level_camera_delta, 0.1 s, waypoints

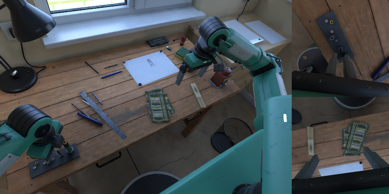R 250 470 462, 0 100 0, -87 0 -48, 110. L -229 609 188, 0 100 0, 11 0 99, 17. Base. Camera 699, 11 80 59, 99 -14 0

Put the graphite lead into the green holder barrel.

R500500500 L500504500500500500503 B500500500
